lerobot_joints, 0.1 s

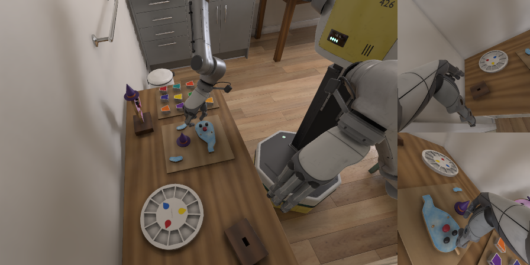R joints 94 53 -119 102 -137 37 -86, 627 -207 59, 0 -1 -100, 99 13 0, 17, tips 16 28 122, 18 74 124, 7 47 80, -11 43 72. L joints 42 31 -14 122 30 -115 40, 631 238 277, 0 0 -100, -100 0 0, 104, tips 9 10 133, 25 -112 135, 6 -113 135, -11 -113 131. Torso joints 744. Camera 886 307 689, -29 -57 -77, -85 52 -7
{"right_j1.pos": 94.3, "right_j2.pos": 53.3, "right_j3.pos": -119.2, "right_j4.pos": 102.0, "right_j5.pos": -137.0, "right_j6.pos": 36.5, "right_j7.pos": -85.8, "right_grip.pos": 16, "right_thumb_x.pos": 15.9, "right_thumb_y.pos": 27.6, "right_thumb_z.pos": 122.3, "right_index_x.pos": 17.6, "right_index_y.pos": 73.7, "right_index_z.pos": 123.6, "right_middle_x.pos": 6.9, "right_middle_y.pos": 46.9, "right_middle_z.pos": 80.1, "right_ring_x.pos": -10.6, "right_ring_y.pos": 43.4, "right_ring_z.pos": 71.5, "left_j1.pos": 42.0, "left_j2.pos": 30.7, "left_j3.pos": -14.5, "left_j4.pos": 122.4, "left_j5.pos": 30.3, "left_j6.pos": -115.5, "left_j7.pos": 40.0, "left_grip.pos": 100, "left_thumb_x.pos": 8.8, "left_thumb_y.pos": 9.9, "left_thumb_z.pos": 133.1, "left_index_x.pos": 24.9, "left_index_y.pos": -112.5, "left_index_z.pos": 134.8, "left_middle_x.pos": 6.5, "left_middle_y.pos": -112.6, "left_middle_z.pos": 135.3, "left_ring_x.pos": -11.4, "left_ring_y.pos": -113.3, "left_ring_z.pos": 131.3, "t1.pos": 744.2}

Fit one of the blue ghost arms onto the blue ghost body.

{"right_j1.pos": 95.9, "right_j2.pos": 53.7, "right_j3.pos": -122.8, "right_j4.pos": 99.3, "right_j5.pos": -135.5, "right_j6.pos": 27.0, "right_j7.pos": -92.8, "right_grip.pos": 16, "right_thumb_x.pos": 15.6, "right_thumb_y.pos": 28.0, "right_thumb_z.pos": 122.2, "right_index_x.pos": 18.1, "right_index_y.pos": 73.6, "right_index_z.pos": 123.7, "right_middle_x.pos": 6.9, "right_middle_y.pos": 47.0, "right_middle_z.pos": 79.6, "right_ring_x.pos": -10.7, "right_ring_y.pos": 43.7, "right_ring_z.pos": 71.3, "left_j1.pos": 42.0, "left_j2.pos": 30.7, "left_j3.pos": -14.5, "left_j4.pos": 122.4, "left_j5.pos": 30.3, "left_j6.pos": -115.5, "left_j7.pos": 40.0, "left_grip.pos": 100, "left_thumb_x.pos": 8.8, "left_thumb_y.pos": 9.9, "left_thumb_z.pos": 133.1, "left_index_x.pos": 24.9, "left_index_y.pos": -112.5, "left_index_z.pos": 134.8, "left_middle_x.pos": 6.5, "left_middle_y.pos": -112.5, "left_middle_z.pos": 135.3, "left_ring_x.pos": -11.4, "left_ring_y.pos": -113.3, "left_ring_z.pos": 131.3, "t1.pos": 744.2}
